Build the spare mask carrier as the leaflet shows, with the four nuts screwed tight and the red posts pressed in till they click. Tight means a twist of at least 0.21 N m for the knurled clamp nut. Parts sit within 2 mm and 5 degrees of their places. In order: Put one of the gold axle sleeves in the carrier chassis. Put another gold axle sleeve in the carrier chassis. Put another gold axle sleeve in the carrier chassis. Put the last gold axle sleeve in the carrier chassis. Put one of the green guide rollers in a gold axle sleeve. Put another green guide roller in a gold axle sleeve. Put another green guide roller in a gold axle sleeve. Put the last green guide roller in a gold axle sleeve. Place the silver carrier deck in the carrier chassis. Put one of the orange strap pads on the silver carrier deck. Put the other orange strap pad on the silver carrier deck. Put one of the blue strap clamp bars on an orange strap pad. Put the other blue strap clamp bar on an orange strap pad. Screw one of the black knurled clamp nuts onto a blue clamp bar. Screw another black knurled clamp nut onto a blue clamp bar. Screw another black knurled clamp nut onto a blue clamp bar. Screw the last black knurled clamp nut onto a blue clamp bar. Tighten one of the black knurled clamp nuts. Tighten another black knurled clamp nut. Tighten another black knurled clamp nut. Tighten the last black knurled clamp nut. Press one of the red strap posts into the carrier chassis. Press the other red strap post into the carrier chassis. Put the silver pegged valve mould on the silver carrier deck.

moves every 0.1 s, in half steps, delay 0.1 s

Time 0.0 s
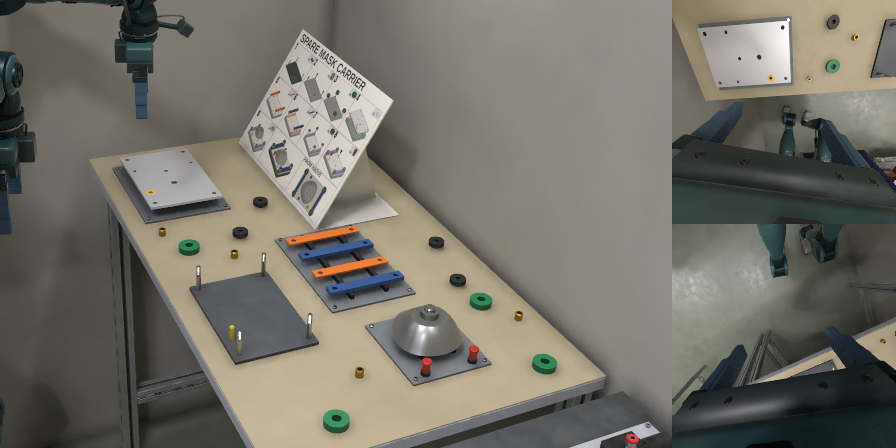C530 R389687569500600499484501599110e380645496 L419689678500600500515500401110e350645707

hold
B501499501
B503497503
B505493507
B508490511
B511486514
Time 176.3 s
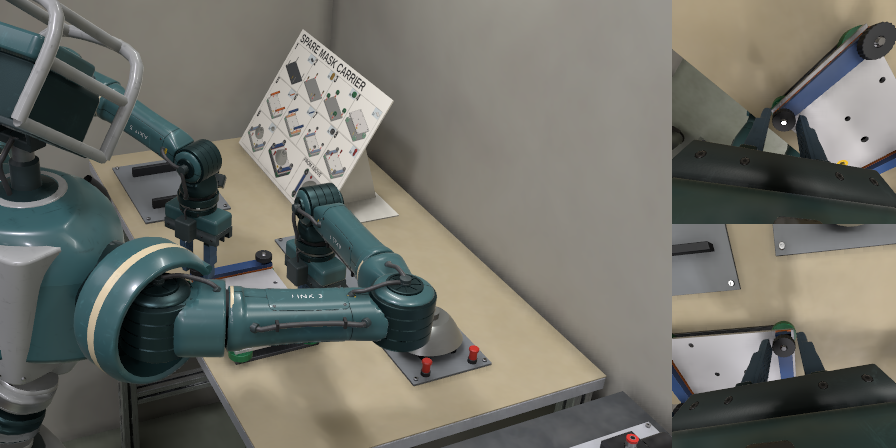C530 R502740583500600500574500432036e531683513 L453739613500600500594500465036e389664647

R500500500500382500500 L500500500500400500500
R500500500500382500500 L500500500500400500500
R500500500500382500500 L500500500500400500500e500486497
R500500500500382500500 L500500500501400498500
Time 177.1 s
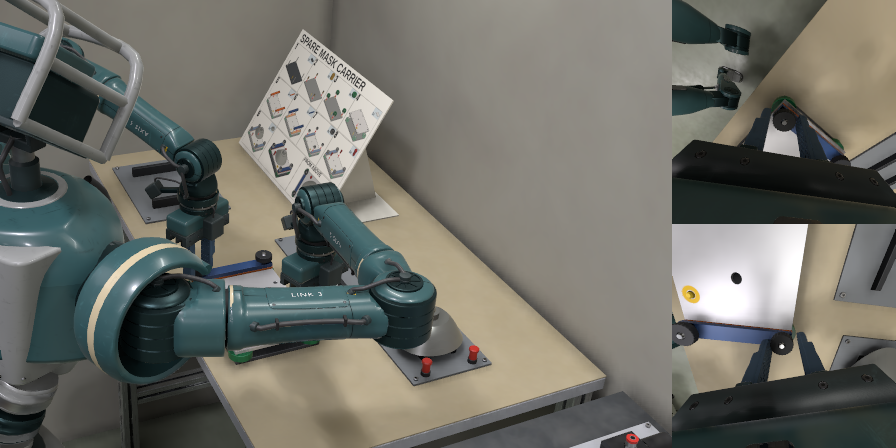C530 R502740583500600500552500585036e531681513 L453738613500600500541500591036e390659646

R500500500500382500500 L500500500501400498500
R500500500500382500500 L500498500500400500500
R500500500500382500500e499494502 L500500500500400500500e502484494
R500500500500382500500 L500500500500400500500
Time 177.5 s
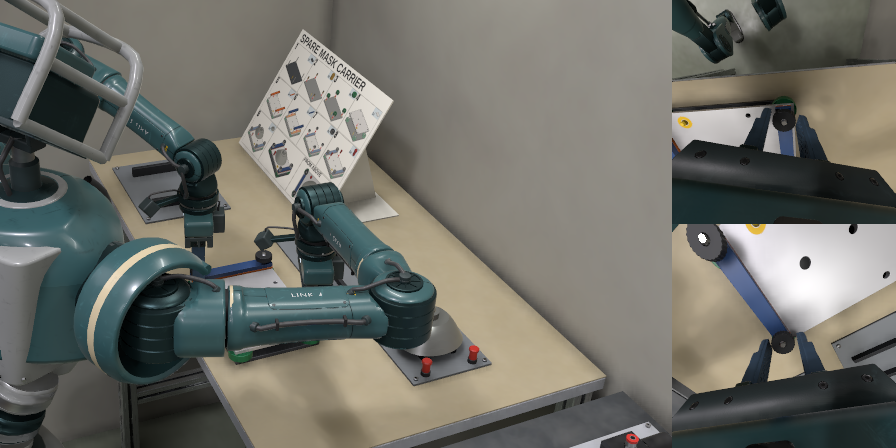C530 R502740583500600500467500594036e531681513 L453739613500600500468500595036e390656645

R500498500500382500500 L500500500500400500500
R500500500498384499500 L500500500501400498500
R500500500498384499500 L500500500501400498500e505480491
R500500500500382500500 L500500500500400500500
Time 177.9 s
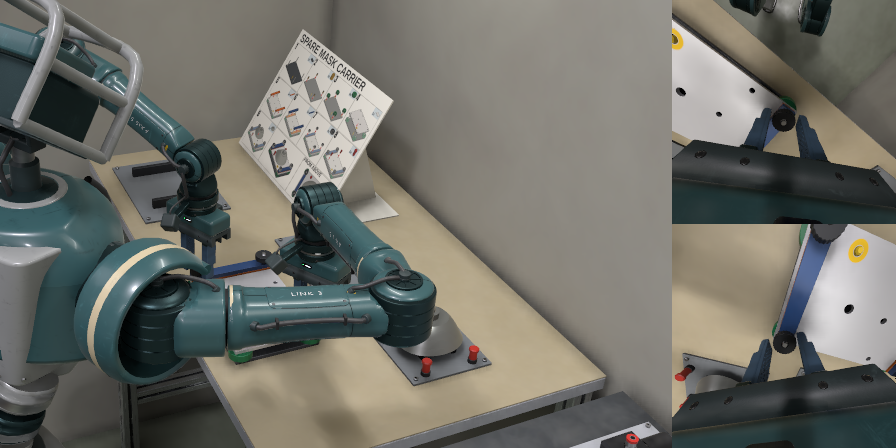C530 R502740583500600499406501535036e531681514 L453739613500600500412500547036e391653643

R500500500500390500500 L500500500500406500500
R500500500500430500500 L502500501500440500500
L500500500
R500500500500496500500
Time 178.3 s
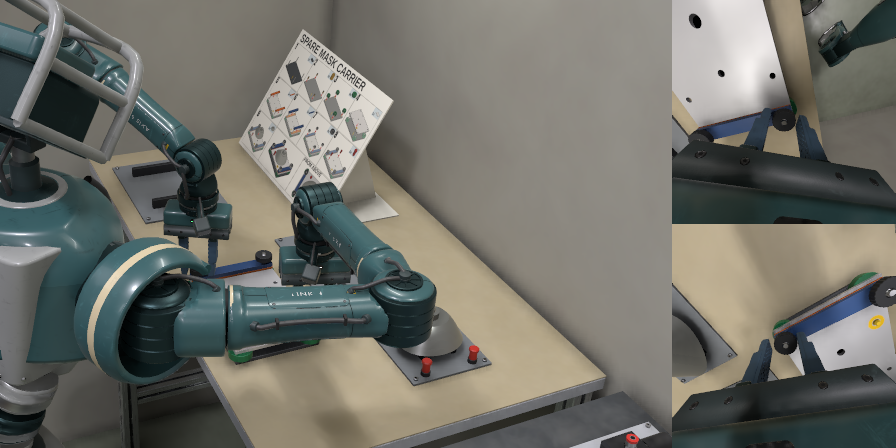C530 R502739583500600500402500482036e531681513 L453739613500600500400500504036e392651642

hold
hold
R500500500500548500464e502492501 L500500500500540500464
R500500500500594500500 L500500500500578500500
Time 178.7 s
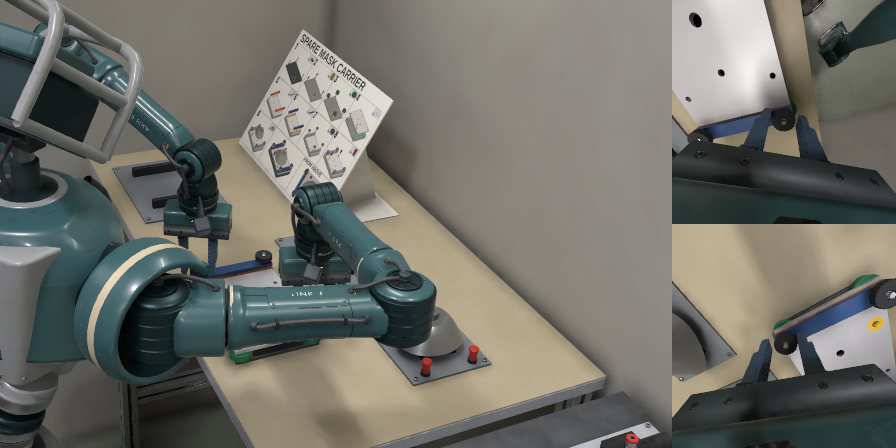C530 R502740583500600500400500506032e531681513 L453739613500600500403500524030e392651643

R500500500500612500500 L500500500500594500500
R504500501501612498500 L500500500500596500500e495510506
R504500501501612498500 L498500499500594500500
R504500501500614500500 L498500499499594502500
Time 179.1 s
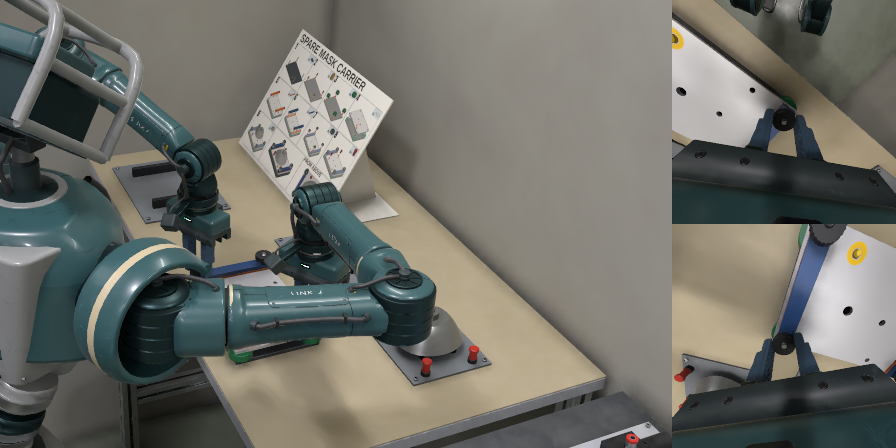C530 R502740583500600499429500570028e531681514 L453739613500600500434500575029e391654644

R504500501500614500500 L498500499499596502500
R504500501501612498500 L498500499500596500500
R502500501501612498500e501496498 L498500499500594500500e498508503
R502500501501612498500 L498500499499594502500
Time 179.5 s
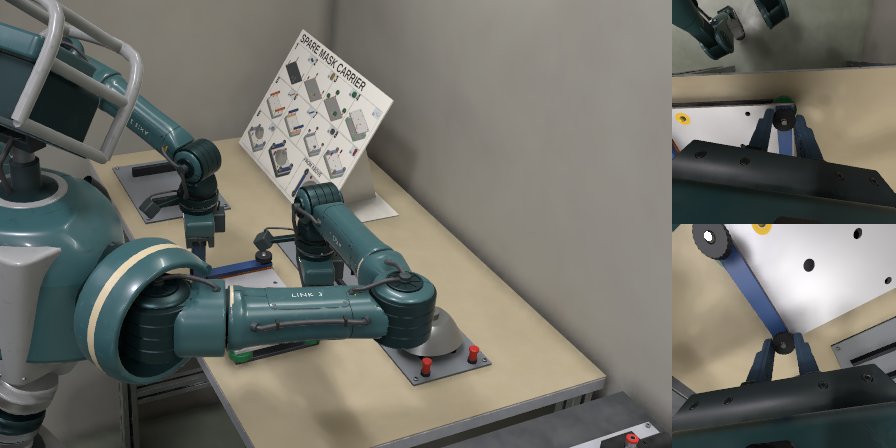C530 R502740583499600499505501600028e531682513 L453739613500600500499500600029e390657645

R502500501501614498500 L498500499500596503500
R502500501501614498500 L500500500500596500500
R502500504500612500500 L500500500500594500500
R502502504500612500500 L500500500499594502500e498506503
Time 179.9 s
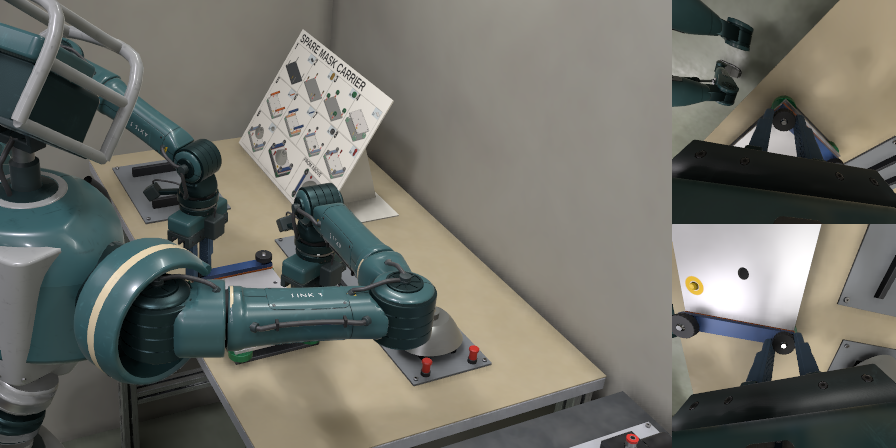C530 R502740583499600499584501554028e531682513 L453739613500600500571500570029e389660646

R502502504501612498500 L500500500499594502500
R502502504501614498500e501496498 L498500499499596502500
R503502505501612498500 L498500499499594502500
R503502505501614498500 L500500500499596502500e502506501
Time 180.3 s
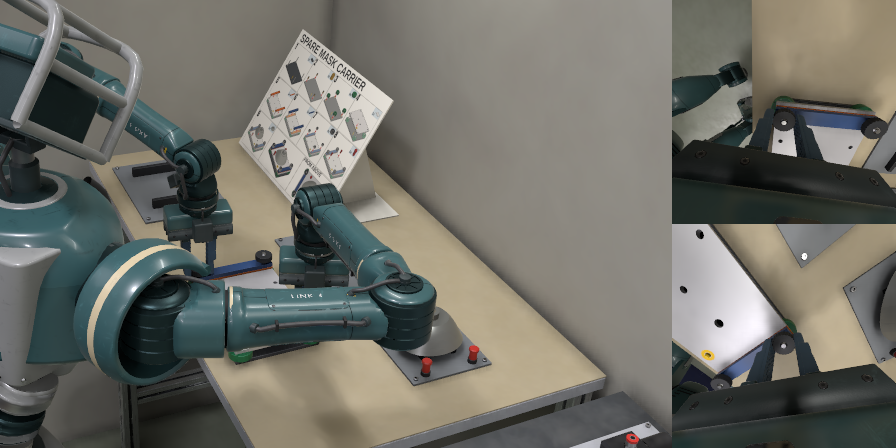C530 R502740583499600500599501484028e531682513 L453739613500600500599499516029e389663647

R505502504501614498500 L500500500499596502500
R506502505501612498500 L500500500499596502500
R506502505501612498500 L499500502500594500500
R506502505501614498500 L499500502500596500500
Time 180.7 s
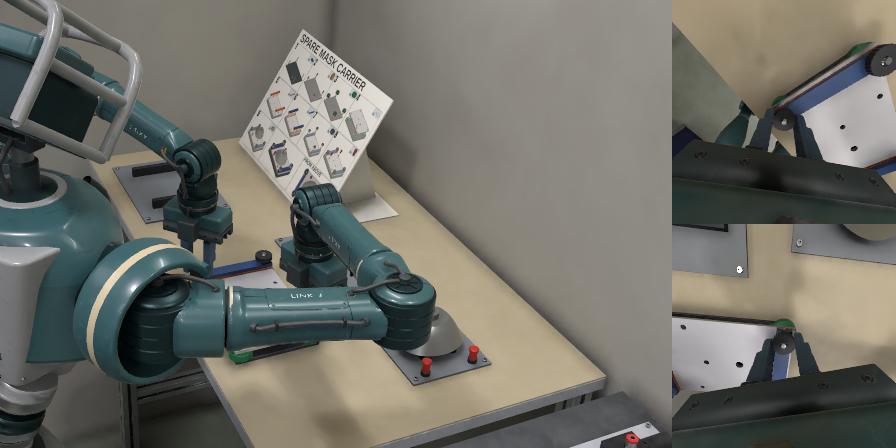C530 R502740583499600500554500416028e531683513 L453739613500600500585499448028e389664648

R506502502501614498500 L499500502502596501500e500502500
R503502502501608498500 L498500499502592501500
R499500502500568500500 L500500500500558500500
R499500502 L500500500500522500500
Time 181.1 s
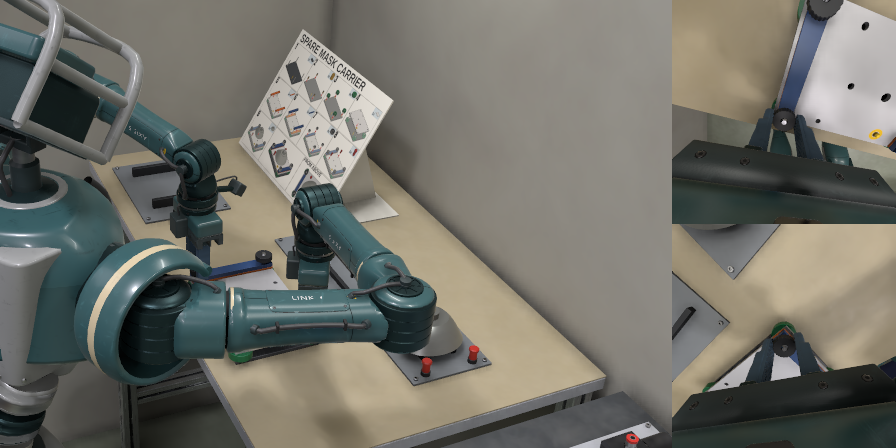C530 R502740583501600499487500401028e531683513 L453739613501600500541500409029e388665648

R500500503502504501500
hold
hold
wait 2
R500500503503536500500 L500500500499536502500
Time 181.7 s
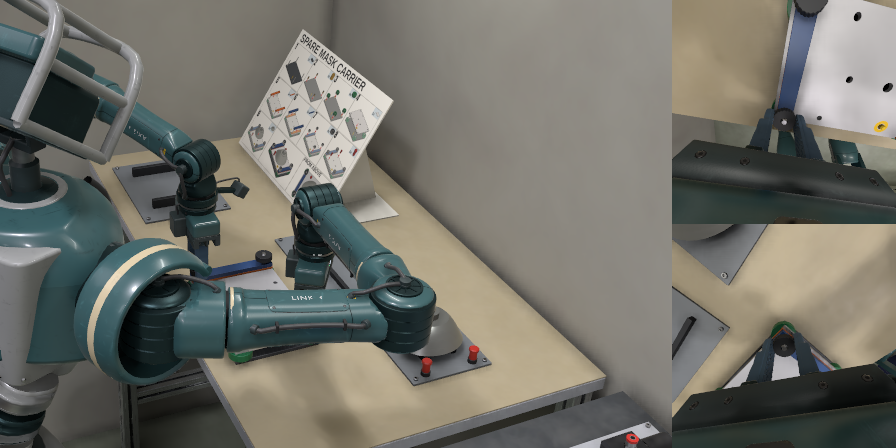C530 R502740583500600500486500401028e531683513 L453739613500600500540500408028e388665648

R500500503503574500500e500494500 L500500500499572502500
R500500503502588501500 L502500501500586500500
R500500503500584500500 L503500500500584500500
R502500504501554498500 L500500500500554500500e500500500
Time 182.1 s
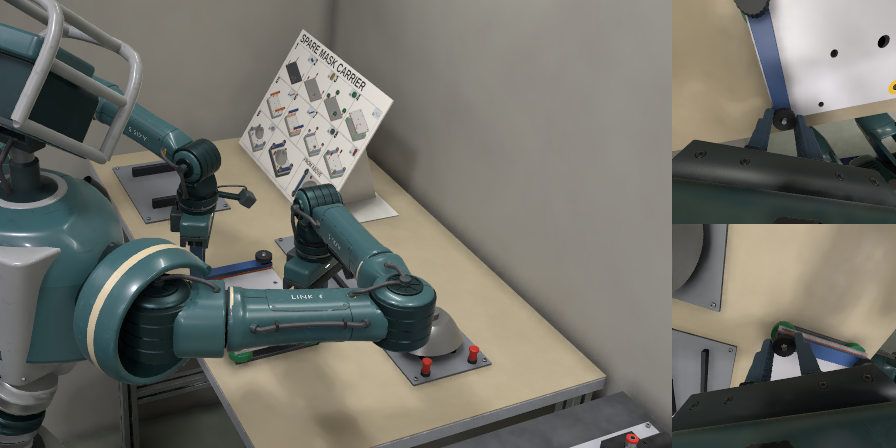C530 R502740583500600499435500424030e531683513 L453738613500600500485500401030e388667648

hold
L500500500500504500500
R502500504502502501500
hold
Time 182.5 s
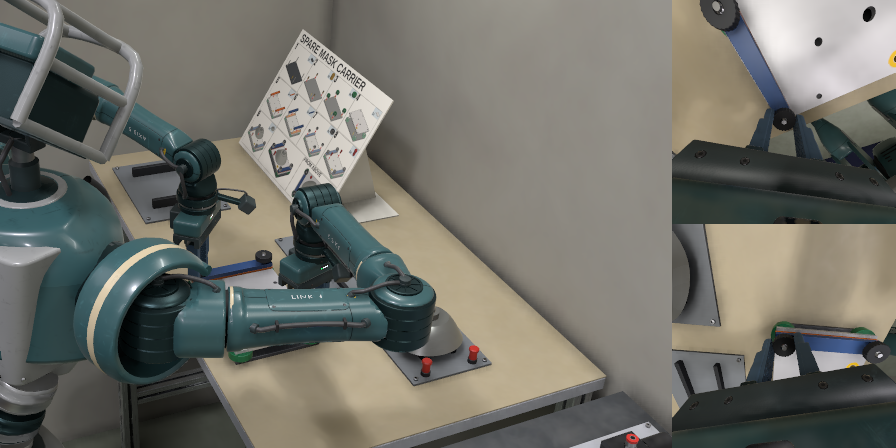C530 R502740583500600499428500430028e531683513 L453738613500600500476500403028e388667648

hold
hold
R502500504501454498510
R502500504501408498508
R502500501500390500500
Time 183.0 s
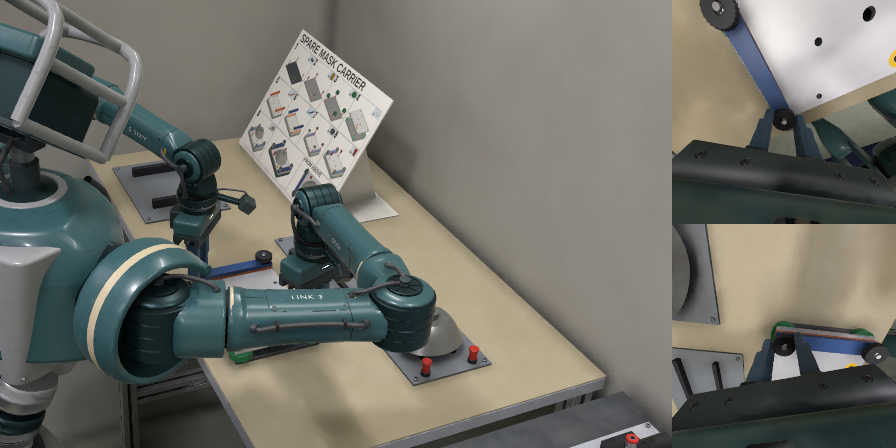C530 R502740583500600500445500416037e531683513 L453738613500600500476500403028e388667648

R501500498500392500500
R501500498500392500500e500492500
R500500500500392500500
R499500502500392500500
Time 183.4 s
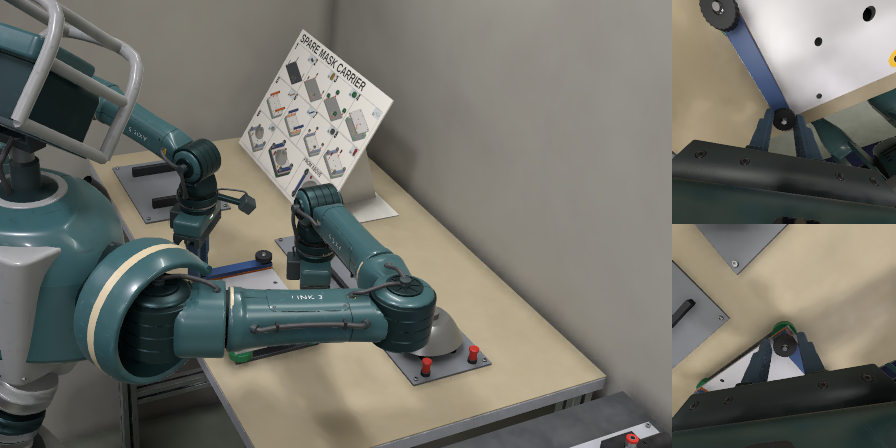C530 R502740583500600500524500403036e531682513 L453738613500600500476500403028e388667648

R500500500500400500500
R500500500500436500500
hold
hold
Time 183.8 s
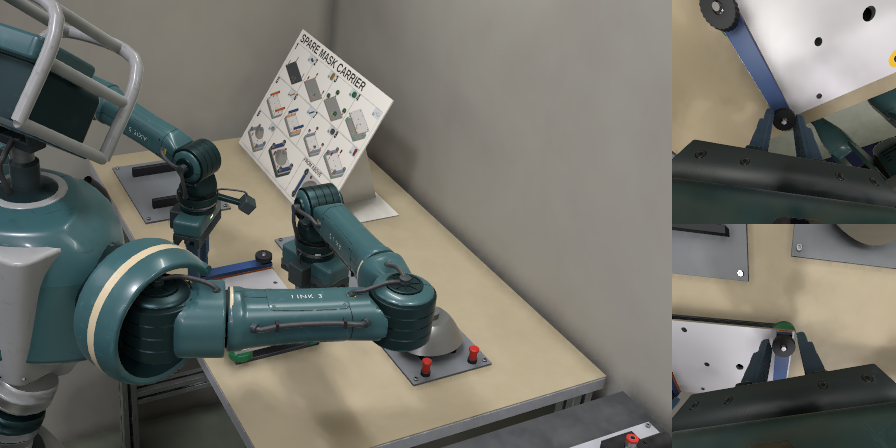C530 R502740583500600500574500432036e531683513 L453738613500600500476500403028e388667648

hold
R500500500500536500464
R500500500500572500500
R500500500500584500500
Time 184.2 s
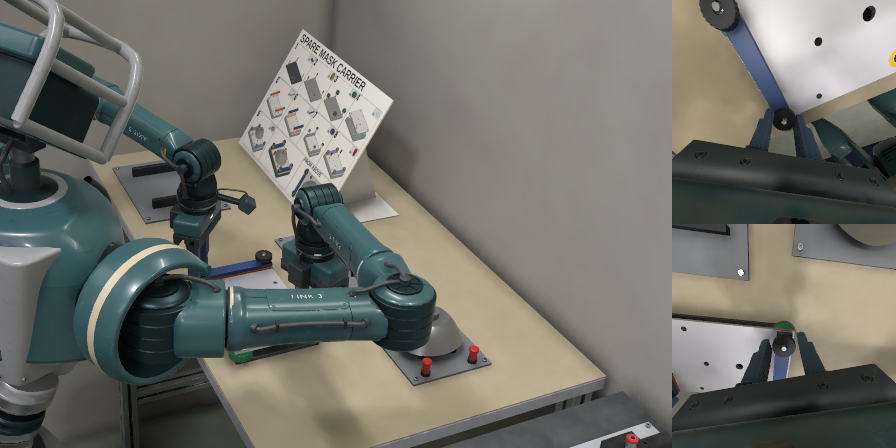C530 R502740583500600500554500416030e531683513 L453738613500600500476500403028e388667648

R500500500500586500500
R500500500500586500500e500498500
R500500500501582498500
R502500501501552498500
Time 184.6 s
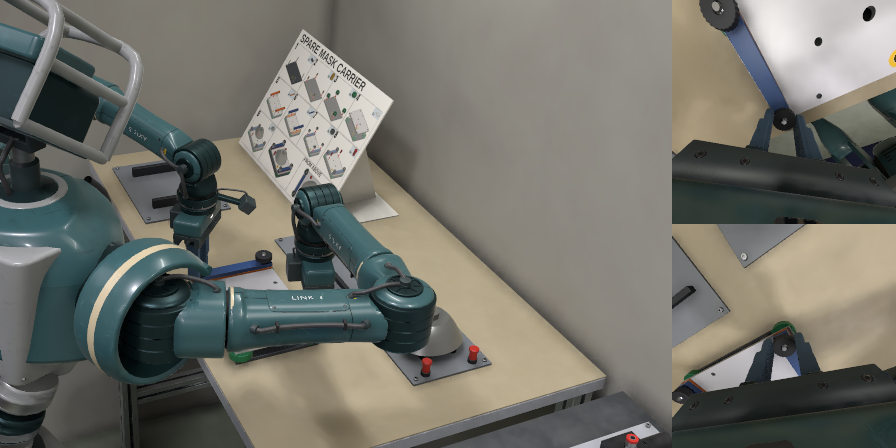C530 R502740583500600500502500400030e531683513 L453738613500600500476500403028e388667648

R500500503500520500500
hold
hold
hold
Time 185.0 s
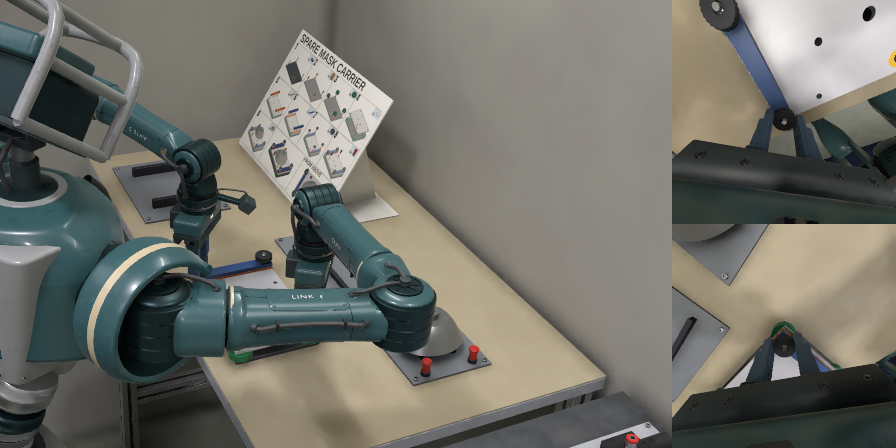C530 R502740583501600500485500401028e531683513 L453738613500600500476500403028e388667648

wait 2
R500500503502536501500
R500500503502572501500
R500500503502586501500
R499500504501582498500e500494503
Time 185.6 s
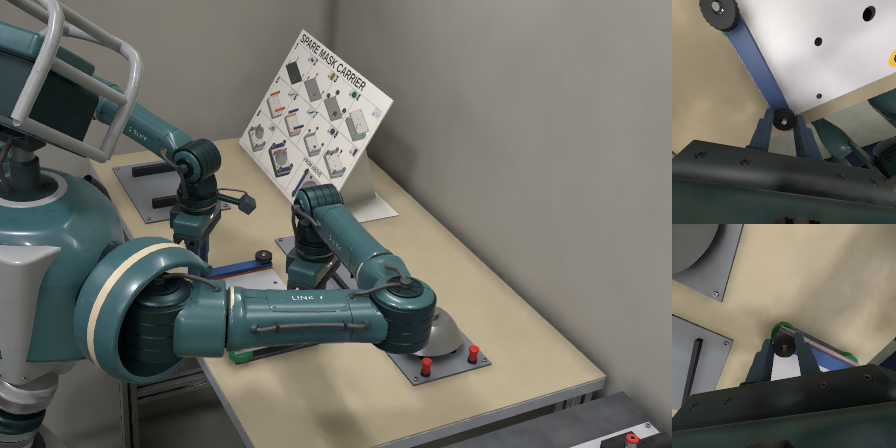C530 R502740583500600500441500419030e531684513 L453738613500600500476500403028e388667648

R502500504501554498500
R502500504
hold
hold
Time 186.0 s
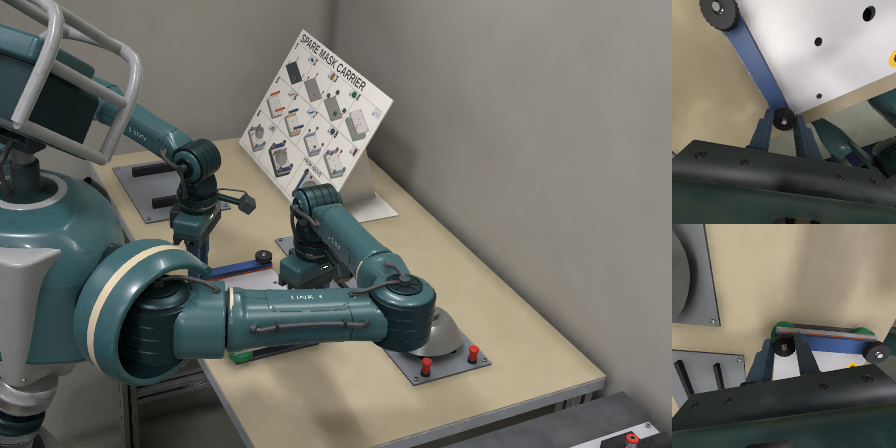C530 R502740583500600499429500430028e531683513 L453738613500600500476500403028e388667648

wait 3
R502500504503500500514 L501500498500500500515
hold
R502500501500500500500 L500500500
hold
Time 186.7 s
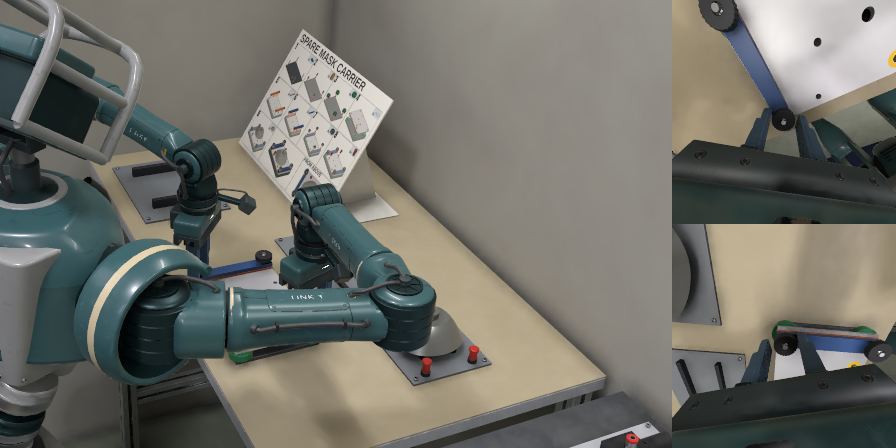C530 R502740583500600500429501430042e531683513 L453738613500600500476500403043e388667648

R500488500 L499490502
R500468500 L500470500
R515450497 L500462500500488500500
R541442494 L500470500500466500500
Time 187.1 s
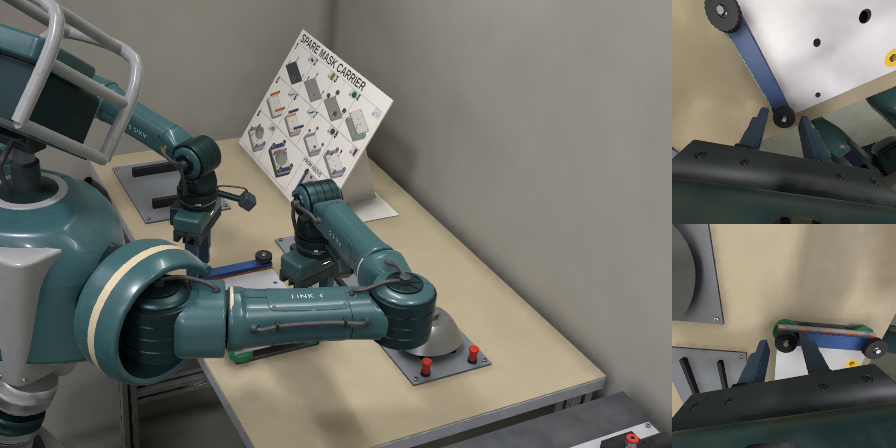C530 R503735583500600500429500430042e531680513 L453734613500600500477500403043e387665648

R570454489 L500480500500442500500e498478496
R596476484 L501486498500424500500
R612492481500498500500 L501490498500432500500
R613498482 L500496500500466500500
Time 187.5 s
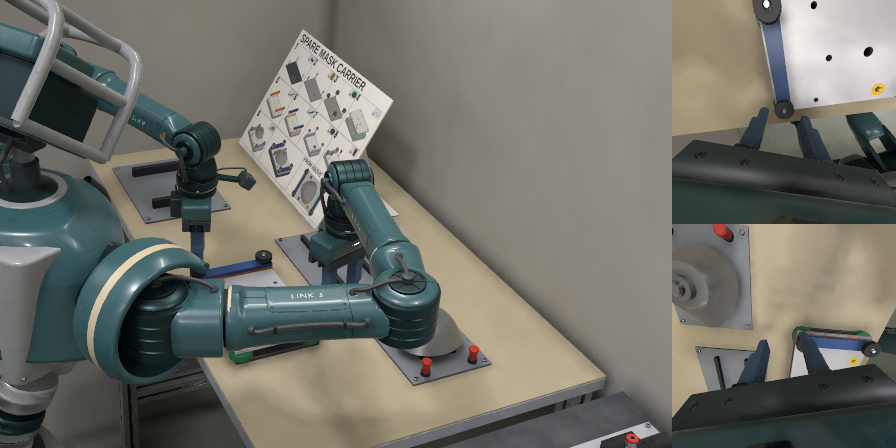C530 R520727581500600500429500430042e532678505 L453730613500600500522500402043e387661647

R615496484
R615496484
R613496482501498498500
R613496482
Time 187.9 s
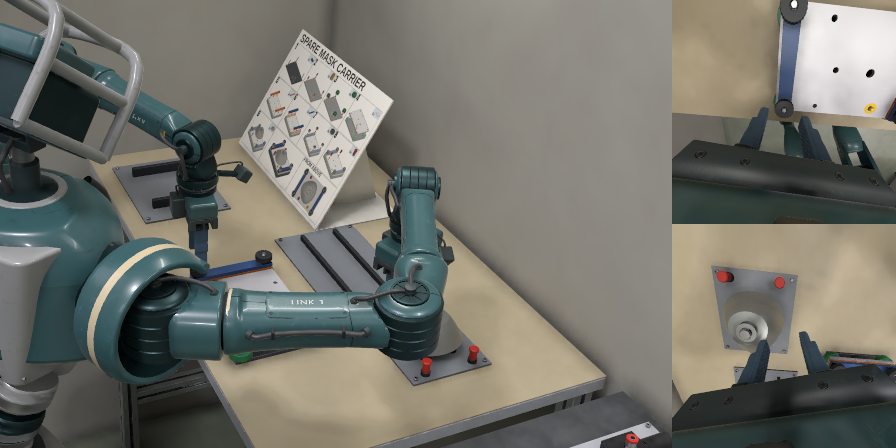C530 R548727577500600500429500429042e532678503 L453730613500600500530500405043e387661647

R606506485
R597522487
R569536490
R534542496501498498500
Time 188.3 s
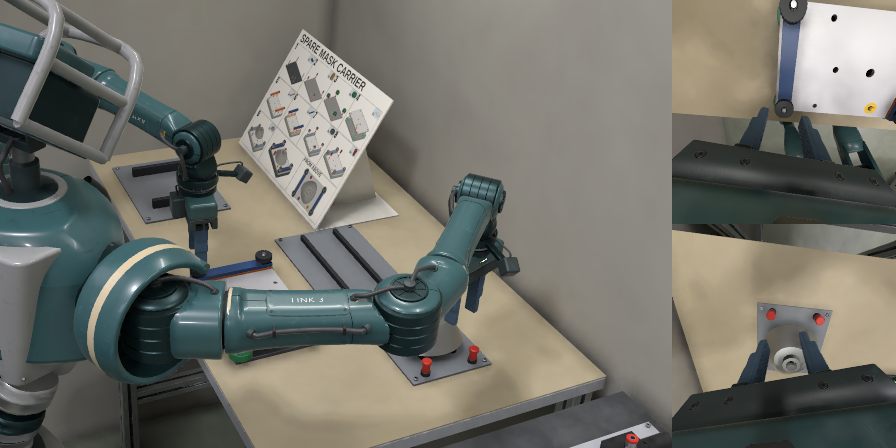C530 R568731573500600500430500429042e532680507 L453730613500600500530500405043e387661647

R510534500
R502518501
hold
hold
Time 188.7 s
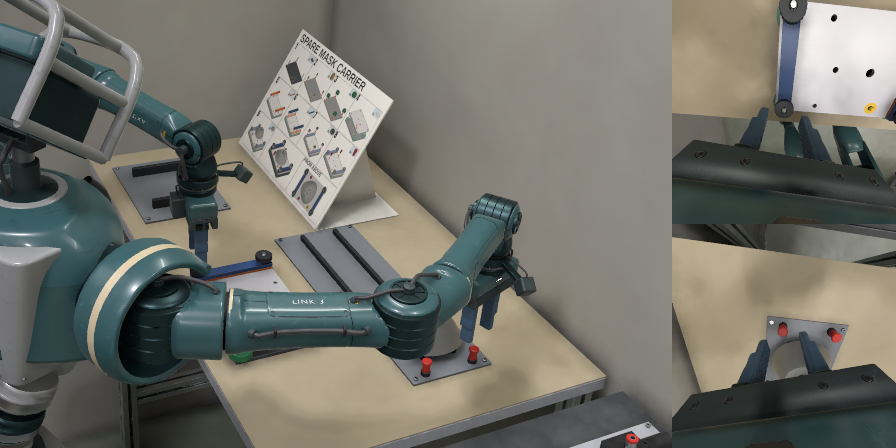C530 R569735573500600500430501428042e532681508 L453730613500600500530500405043e387661647

hold
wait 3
R502524501499500502495
R503548502
R503556502
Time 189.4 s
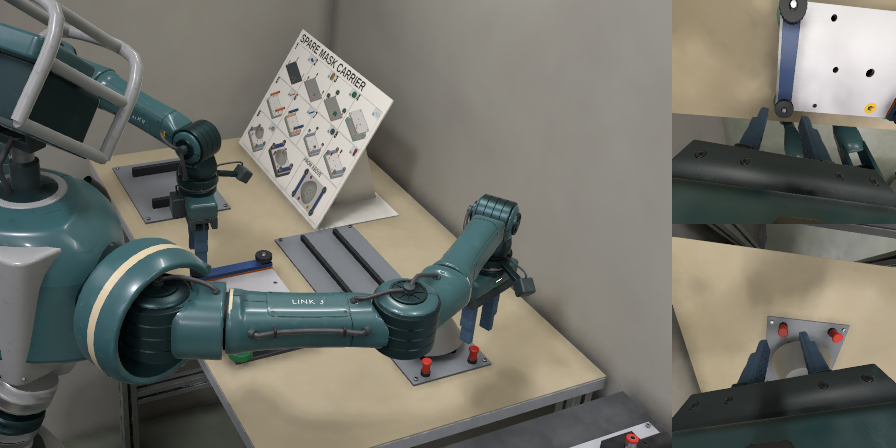C530 R569739573500600500430500428037e531683509 L453730613500600500530500405043e387661647

R503544500
R501524498
R500508500
hold
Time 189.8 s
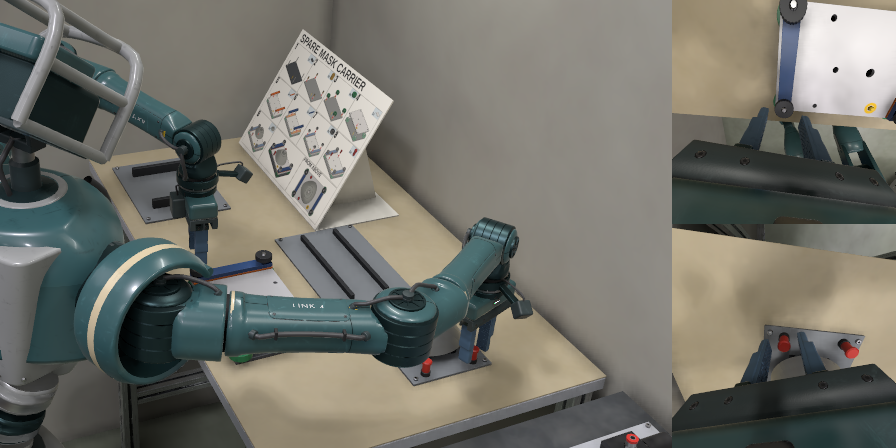C530 R570746574499600500430500428037e531686509 L453730613500600500530500405043e387661647

hold
R500500500498500499463
hold
R500498500500500500500
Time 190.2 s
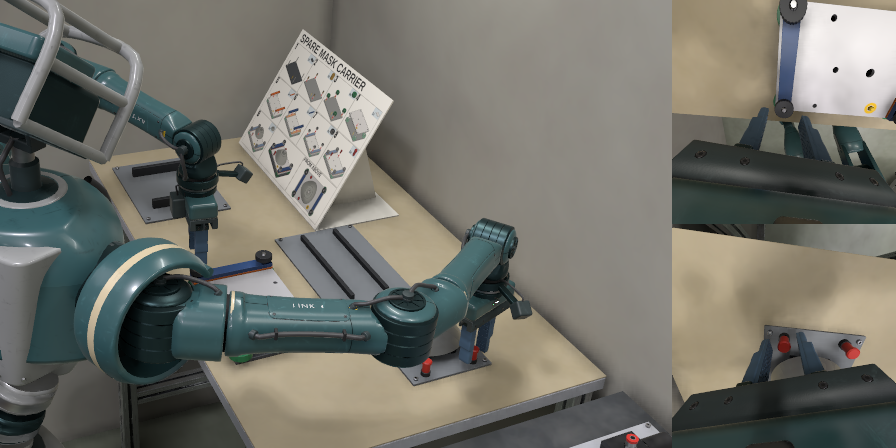C530 R570747574500600499430500428026e531686509 L453730613500600500530500405043e387661647

hold
hold
hold
R500490500
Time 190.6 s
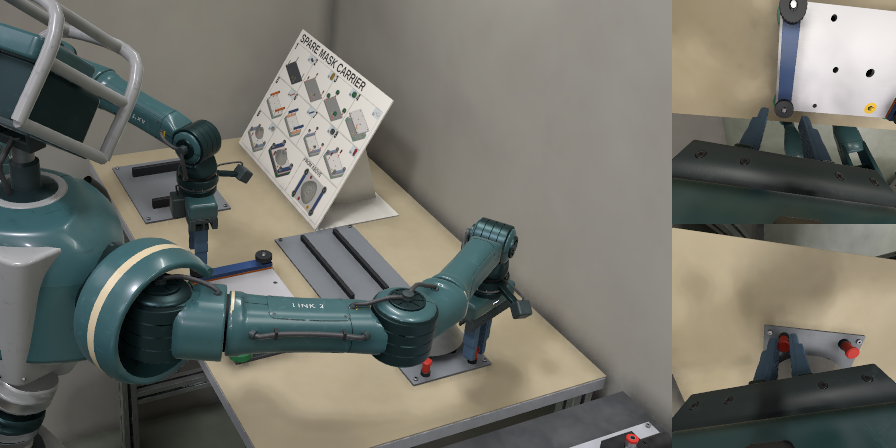C530 R570746574500600500430500428016e531686509 L453730613500600500530500405043e387661647

R500468500
R500450500
R498440499
R497436500
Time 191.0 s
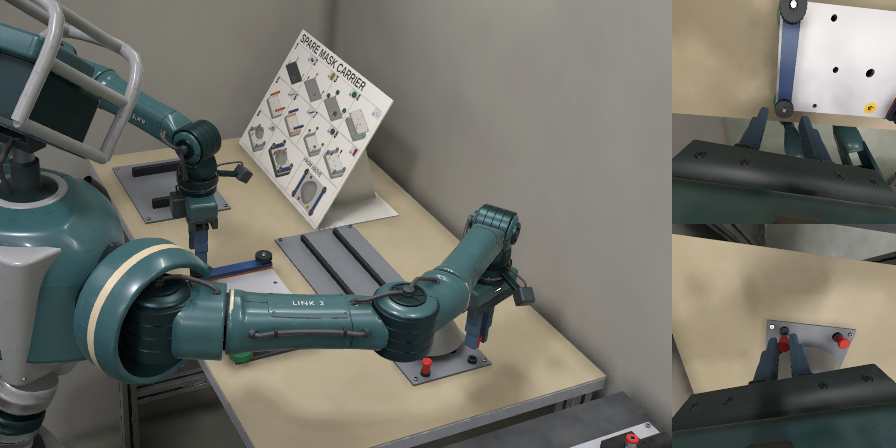C530 R570737574500600500430500428016e531682509 L453730613500600500530500405043e387661647

R492434504e499464502
R469442516500496500500e498470499
R436460533500490500500
R407482547499484502500
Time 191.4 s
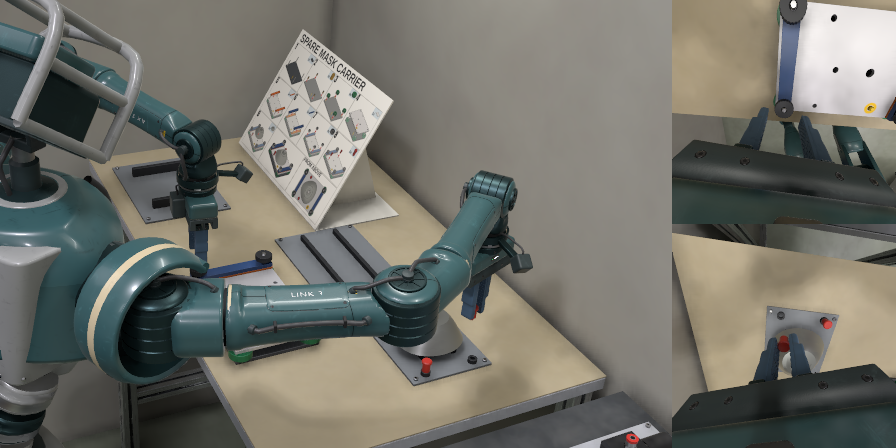C530 R563725577500600500433500426016e531677509 L453730613500600500530500405043e387661647

R393496555499480502500
R389502557500478500500
R386506558500476500500
R386506558499474502500
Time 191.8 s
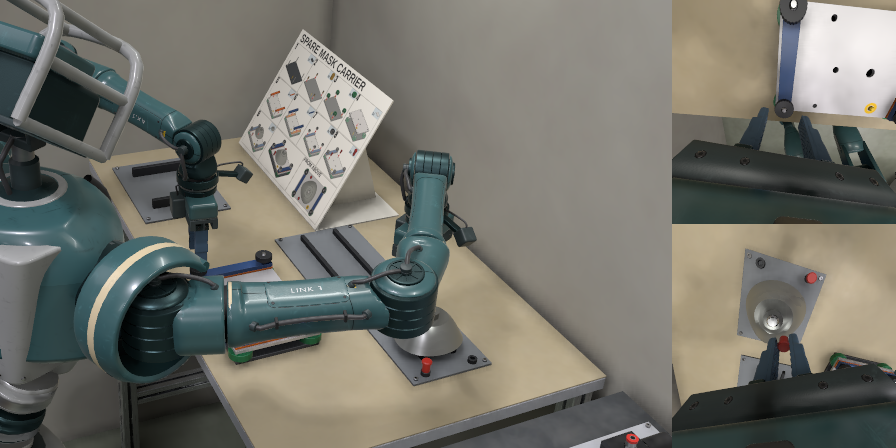C530 R539725589501600500446500416016e531677515 L453730613500600500530500405043e387661647

R385504559499472502500
R386504558500472500500
R387506556502474501500e479496562
R389506557502474501500
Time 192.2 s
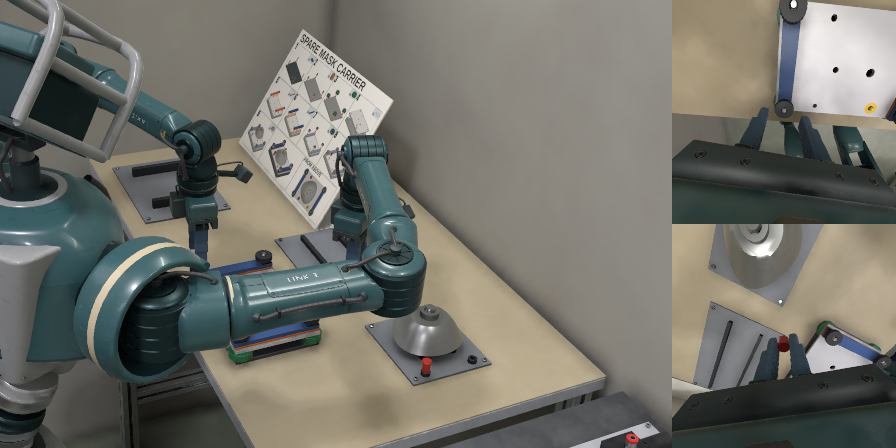C530 R514726601500600499464500407016e527677528 L453730613500600500530500405043e387661647

R387504559500474500500
R391510554500476500500
R402524550500476500500
R427536537500478500500
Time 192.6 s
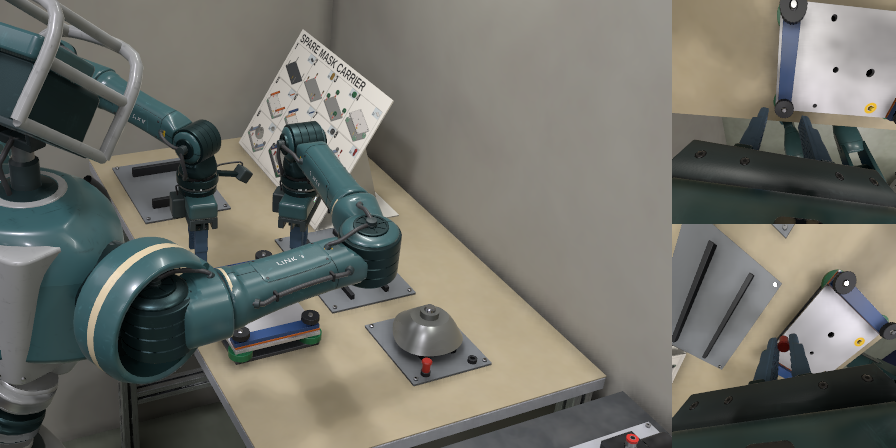C530 R490728613501600499482500402016e518678544 L453730613500600500530500405043e387661647

R462546519500480500500
R489540507502484501500
hold
hold
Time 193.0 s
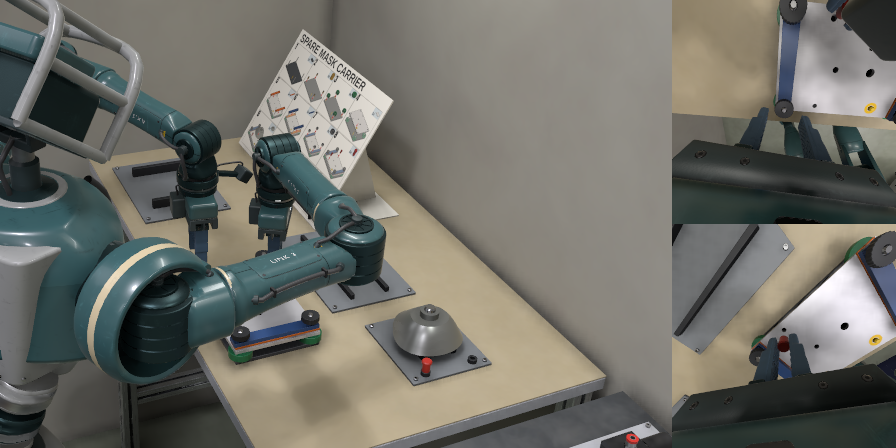C530 R485736616500600500494500400016e516681547 L453730613500600500530500405043e387661647

hold
R501500498
hold
hold
hold
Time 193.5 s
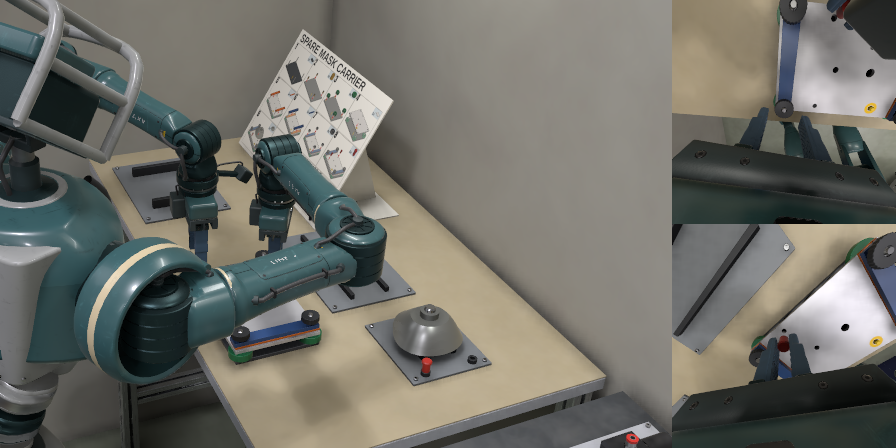C530 R485736615500600500493500400016e516681547 L453730613500600500530500405043e387661647

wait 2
R500510500
R503518500
R503518500
R500516500
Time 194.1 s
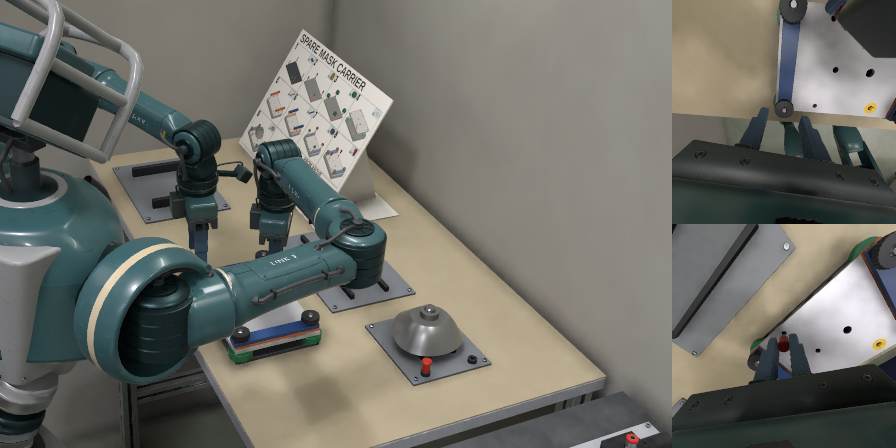C530 R485738615500600500493500400016e516683547 L453730613500600500530500405043e387661647

R500514500
R500514500
R500514500
R500514500
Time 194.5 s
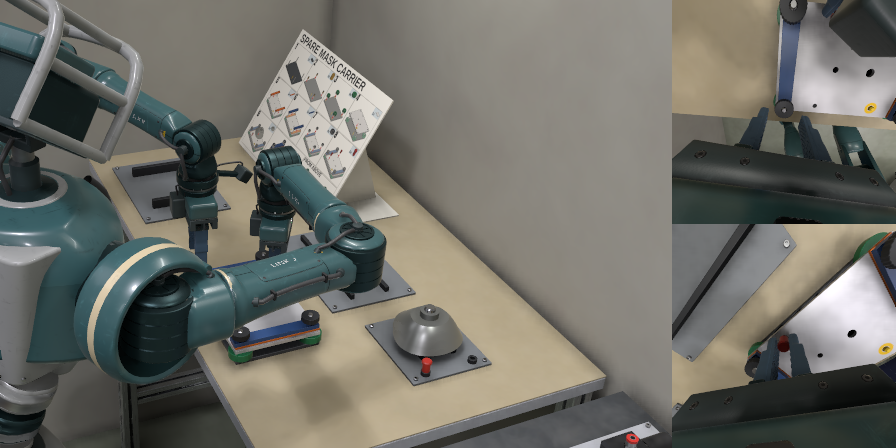C530 R485742615500600500493500400016e516684547 L453730613500600500530500405043e387661647

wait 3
R500510500
R500514500
R500518500
R500522500
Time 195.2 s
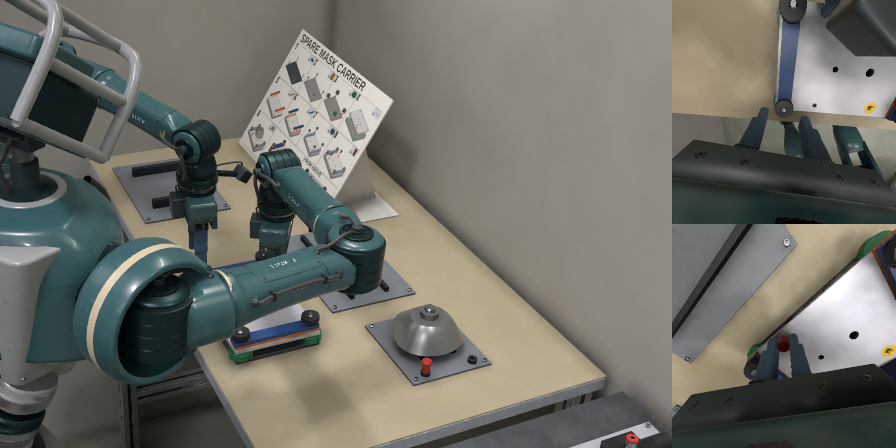C530 R485742615500600500493500400016e516685547 L453730613500600500530500405043e387661647

R500524500
hold
R500514500
R500506500
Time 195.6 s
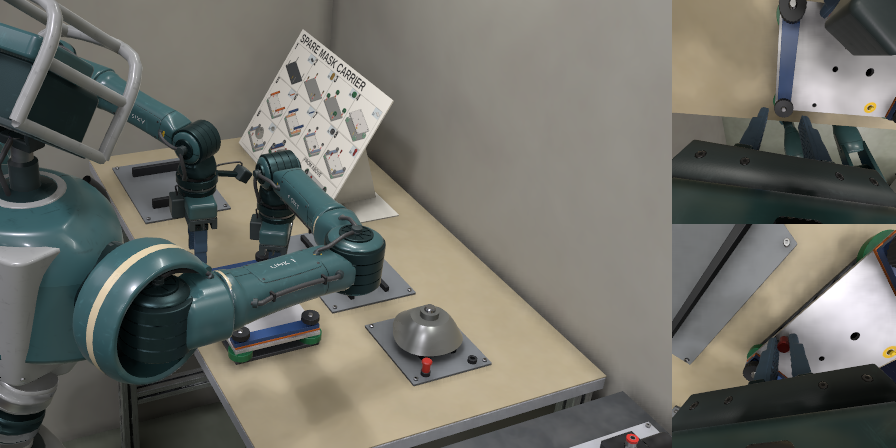C530 R485743615500600500493500400016e516685547 L453730613500600500530500405043e387661647

R499500502
R499494502
R499492502
hold
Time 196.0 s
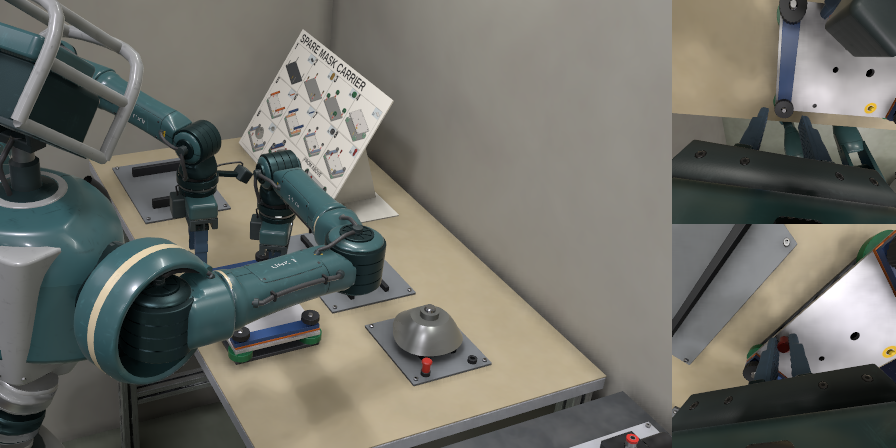C530 R485743615500600500493500400016e516685547 L453730613500600500530500405043e387661647

hold
R499492502500500500521
hold
hold
hold
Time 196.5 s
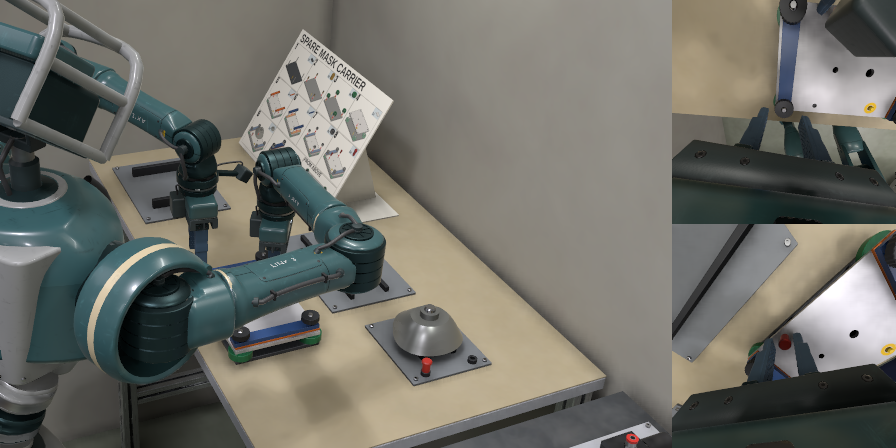C530 R485741616500600500493500400037e516684547 L453730613500600500530500405043e387661647

hold
hold
R501488498
R502466497
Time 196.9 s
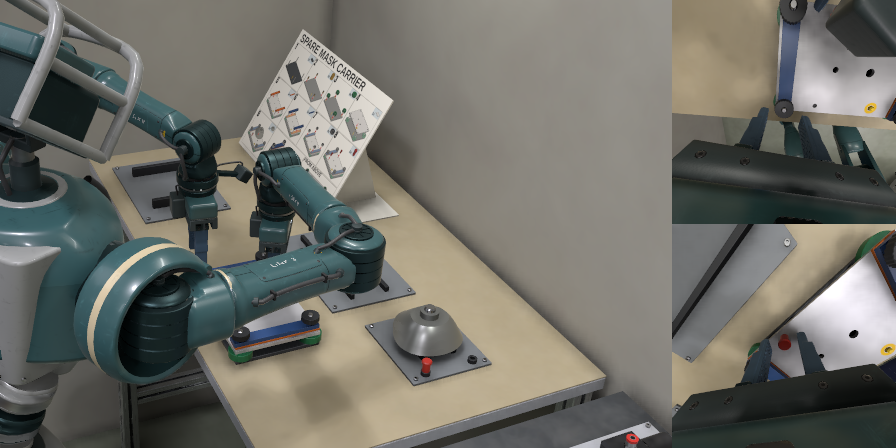C530 R485741615500600500493500400037e516684547 L453730613500600500530500405043e387661647

R518452484500496500500
R547456460500486500500
R572472437500476500500
R587490426500466500500
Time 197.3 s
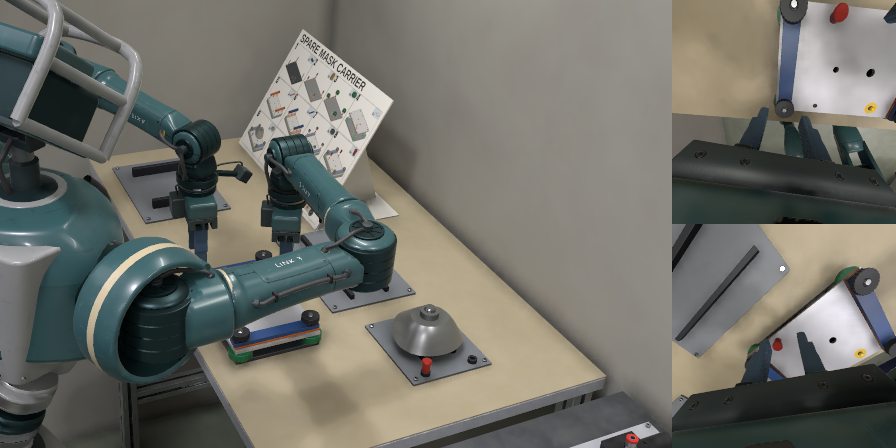C530 R495732608501600500503500400037e522680538 L453730613500600500530500405043e387661647

R593502421499460502500
R594506419499458502500
R594508419500456500500
R596506420500452500500
